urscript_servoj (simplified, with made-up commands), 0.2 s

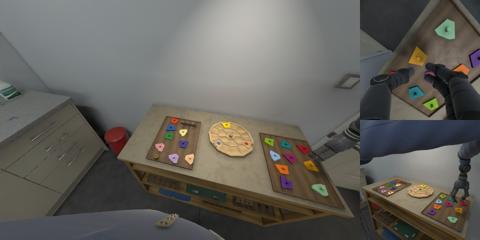R joints 117 64 -132 100 -71 8 -9, 703 -569 101, 0 1 -100, -68 74 1, 23, tips 0 -23 177, 15 22 178, -15 22 179. Torso joints 707. Base. Camera 132 20 706, 67 25 -70, 35 -94 -1
servoj([2.0441, 1.1170, -2.3002, 1.7481, -1.2362, 0.1468, -0.1632])
rq_move(217)
set_thumb([0.000, -0.023, 0.177])
set_index([0.015, 0.022, 0.178])
set_middle([-0.015, 0.022, 0.179])
set_torso([0.707])
set_base([0.000, 0.000, 0.0000])

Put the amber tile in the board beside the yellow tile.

servoj([2.0290, 1.1344, -2.3016, 1.7357, -1.2302, 0.1285, -0.1550])
rq_move(216)
set_thumb([0.000, -0.024, 0.176])
set_base([0.000, 0.000, -0.0001])
